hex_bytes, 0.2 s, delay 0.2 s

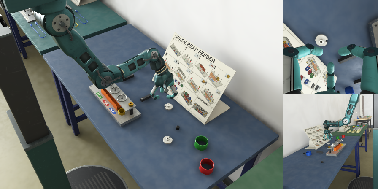R 92 1007 1053, -1 100 0, -89 -1 45, 42, tips 0 -29 137, 25 15 137, -25 15 137. Base. Camera 1078, -1 69 73, 100 1 0

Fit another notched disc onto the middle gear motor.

7EA7B780E7FF7FF825B76800800800800800800800800800800800800
